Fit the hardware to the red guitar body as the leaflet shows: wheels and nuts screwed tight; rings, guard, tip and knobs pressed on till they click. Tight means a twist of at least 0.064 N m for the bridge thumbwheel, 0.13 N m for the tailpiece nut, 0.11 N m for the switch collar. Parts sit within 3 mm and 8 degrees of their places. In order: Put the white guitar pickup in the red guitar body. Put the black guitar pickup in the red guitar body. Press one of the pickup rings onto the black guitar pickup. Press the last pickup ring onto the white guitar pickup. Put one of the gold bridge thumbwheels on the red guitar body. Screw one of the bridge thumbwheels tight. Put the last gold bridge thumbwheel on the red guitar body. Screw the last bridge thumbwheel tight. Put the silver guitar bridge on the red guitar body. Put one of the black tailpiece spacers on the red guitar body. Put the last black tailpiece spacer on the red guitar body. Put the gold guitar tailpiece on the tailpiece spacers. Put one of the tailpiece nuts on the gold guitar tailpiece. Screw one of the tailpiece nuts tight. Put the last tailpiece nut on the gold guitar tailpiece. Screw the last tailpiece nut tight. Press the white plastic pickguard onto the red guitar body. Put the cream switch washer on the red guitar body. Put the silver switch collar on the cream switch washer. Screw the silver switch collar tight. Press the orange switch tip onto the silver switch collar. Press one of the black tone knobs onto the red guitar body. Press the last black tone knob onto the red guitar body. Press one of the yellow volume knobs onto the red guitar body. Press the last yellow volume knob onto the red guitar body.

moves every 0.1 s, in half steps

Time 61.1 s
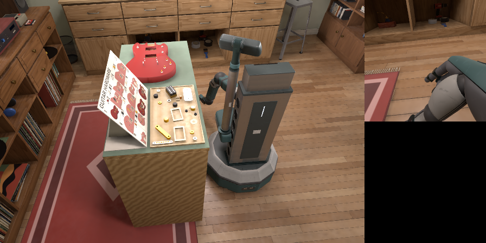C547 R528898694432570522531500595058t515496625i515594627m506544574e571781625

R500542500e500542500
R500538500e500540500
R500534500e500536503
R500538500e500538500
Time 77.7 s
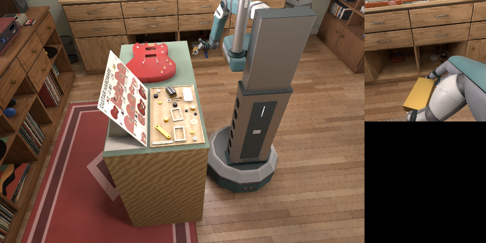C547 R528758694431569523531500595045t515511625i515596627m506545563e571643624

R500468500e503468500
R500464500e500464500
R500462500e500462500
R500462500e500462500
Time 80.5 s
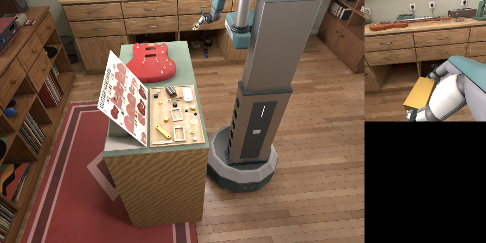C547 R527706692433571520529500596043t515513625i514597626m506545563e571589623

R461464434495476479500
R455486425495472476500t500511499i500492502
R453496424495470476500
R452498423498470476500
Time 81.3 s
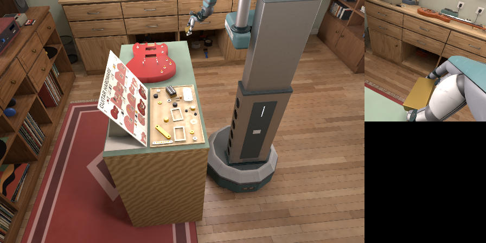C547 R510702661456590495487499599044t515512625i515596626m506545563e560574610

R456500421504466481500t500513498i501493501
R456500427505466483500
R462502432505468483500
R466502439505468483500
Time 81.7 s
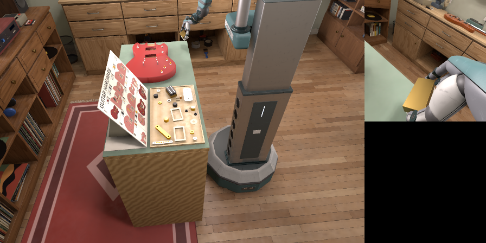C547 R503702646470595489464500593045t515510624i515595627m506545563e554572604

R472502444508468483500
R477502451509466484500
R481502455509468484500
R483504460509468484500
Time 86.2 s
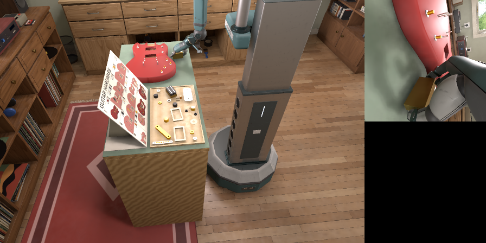C547 R494716604491586551401500483044t515513624i515599626m506545565e534582582

R499498501472524495500t501502500m500499503
R499498501473526497500i500498500
R497498503474526498500m500500502
R499498501475528501500
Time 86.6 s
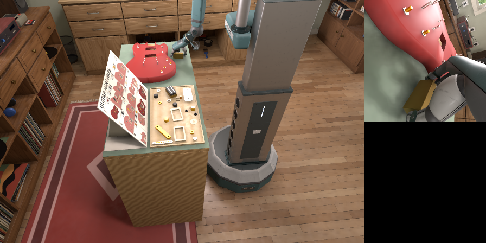C547 R494717604501594534400500502046t515509624i516596626m506544568e535579582

R499498501476528502500
R499498501478528504500m500500501
R497498503478528504500t500502500
R500498503478530504500
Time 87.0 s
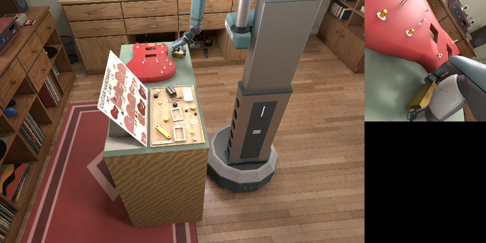C547 R493716604504598518403500522041t516513624i516594627m506544569e536578583

R500498503479530505500
R501500501480530506500
R501500501482530508500m500500501
R503500503481530509500
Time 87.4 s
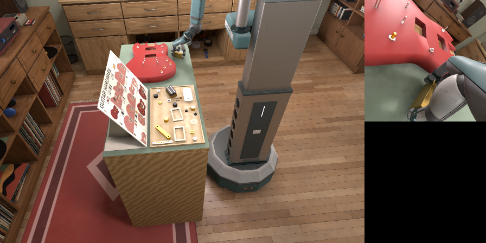C547 R493716603501600502410500543039t515514624i516593627m506544570e537577584

R503500503481530509500
R503502503482530511500
R503502503483530512500
R503500503482530513500
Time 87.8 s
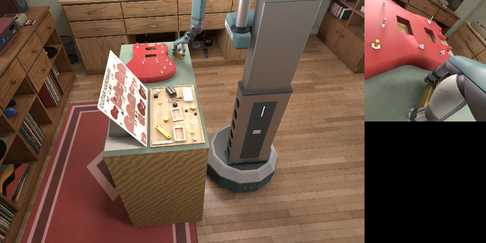C547 R493717603492599490421500561039t515514624i516593627m506544570e537578586

R501500501484530515500
R503500500484528515500
R504500501485528516500
R504502501485528519500
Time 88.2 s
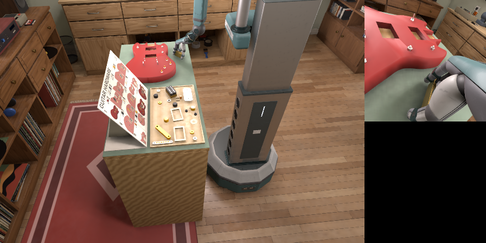C547 R493716603478596482435500576039t515514624i516593627m506544570e537579587

R506502500485528519500
R504502498485526519500
R503502500485526522500
R504504501487524523500
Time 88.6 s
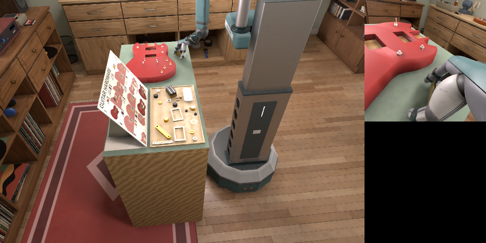C547 R493716603460589478451500587039t515514624i516592627m506544570e537583588

R507506498487524526500
R506508497487522526500
R507512495486522527500
R507514495487520529500
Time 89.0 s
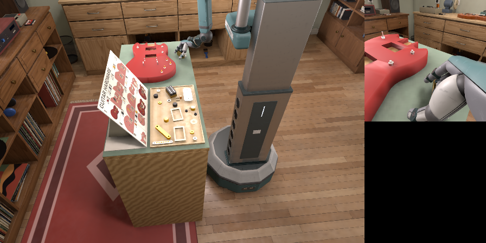C547 R493715603440578479465498594039t515514624i516592627m506544571e536588589

R507518493486520530500
R504522493484518532500
R505524491484516532500
R507528490484514532500
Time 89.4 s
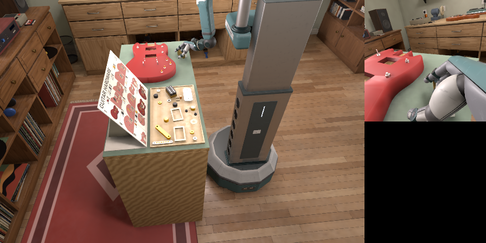C547 R493714604423561483476496597039t515514624i516592627m505544571e535597590

R507530487484512532500
R504532487485508522500
hold
hold
hold
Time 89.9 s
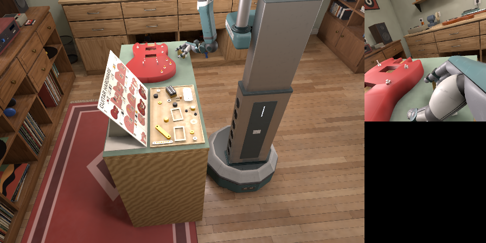C547 R493713604416551485479495598040t515514624i516592627m504545570e535603591

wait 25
Rt500499500m501499501
Rt499492501i499505499
Rt499484501i499507498m501500502
Rt500481500i499507498m501500503
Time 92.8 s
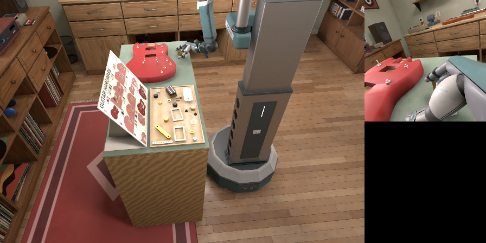C547 R493713604416552485479495598052t515503626i516595627m504545570e535603591

Ri499506498
Ri499507498m501500504
Ri499507497
Ri499508497m502499505
R501532490m502499505
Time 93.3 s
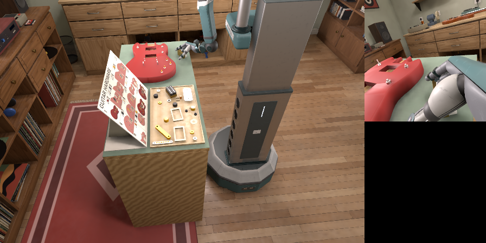C547 R493713604416552485479495598063t515493625i516598626m504545571e535603591

R501524493489502500500i498507497m502499506
R501518496490502499500i498507497m502499506
R499512499490502499500i498507497m502499506
R496504499491502498500i498506497m502499505
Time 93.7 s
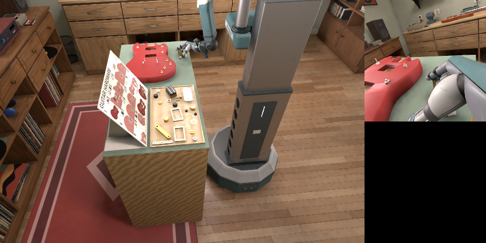C547 R494713604417554484480498598063t515493625i515600625m506543576e535601591

R494496500494500495500i499506497m502500504
R493484499497498492500i499507496m502500503
R494472497501496487500i500505498m501500502
R497466497502494483500i501500500m499501497
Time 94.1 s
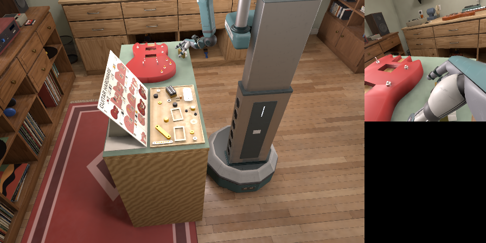C547 R493710605421559483478500598064t515493625i514602625m508543579e535594591

R497468497502492483500i501498501m499501496
R497474497504494487500m499501496
R499486499m499500498
hold
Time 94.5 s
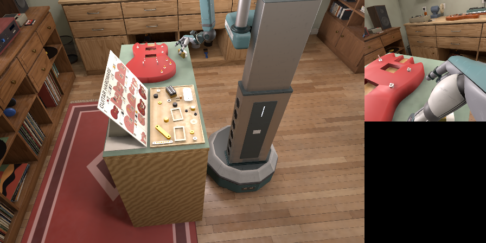C547 R493705604427566481474500597064t515493625i515600625m506544575e537585589

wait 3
R500502500
hold
R500502500
hold
hold
R500492500504494487500
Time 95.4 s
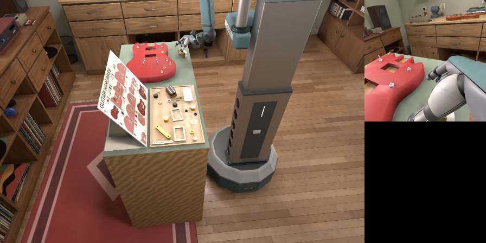C547 R493705604428566481474500597064t515493625i515600625m506543575e537585589

R499484501506488476500
R500482506509486470500
R507492510510486471500
R516502518510486471500
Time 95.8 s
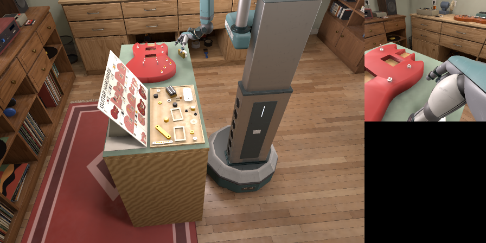C547 R495703606445581479464500593064t515493625i515600625m506543575e540575588

R521510525512484473500
R524514527513484471500
R525516529512484473500
R522522526510484477500
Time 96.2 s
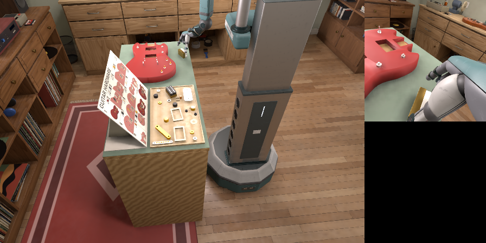C547 R499706610462590481455500589064t515493625i515600625m506543575e543572591

R519530520511486483500
R513536512
R506536505501498496500
R501532501
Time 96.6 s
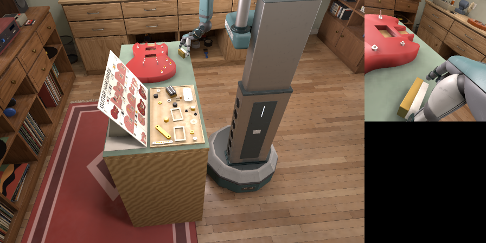C547 R502714613471594482450500586064t515493625i515600625m506543575e543577594

R501526501
R501516501
hold
hold
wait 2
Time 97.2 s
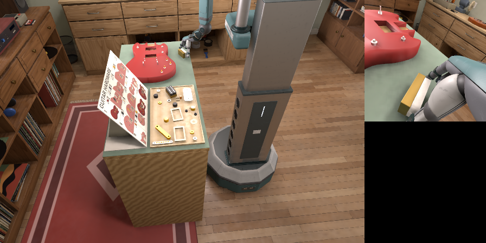C547 R502717613471594482450500586064t515493625i515600625m506543575e542580595

hold
R500498500
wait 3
R500500503t500504500i500497500
R502498504
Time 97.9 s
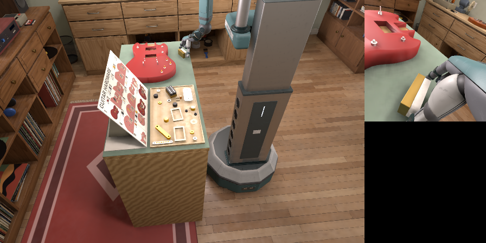C547 R502716613471594483450500586062t515494625i515599626m506543575e542580595

Ri500497500
Rt500503500i500497500
Rt500503500i500496500
Rt500503500
Rt500503500i500497500
Rt500503500i500497500
Ri500497500
Rt500503500i500497500
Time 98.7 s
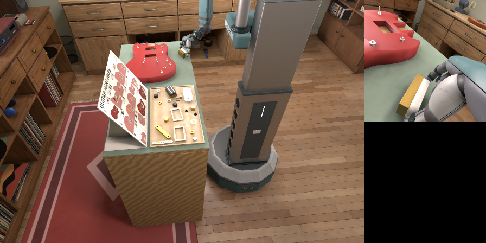C547 R503716614471594483450500587049t515503625i515589626m506543575e542580595

Ri500497500
Rt500503500i500497500
Ri500497500
Rt500498500i500497500
Rt500501500i500499500m500500499
Rt500504500i500496500m500500497
Rt500505500i500497500
Rt500505500i500496500m500500497
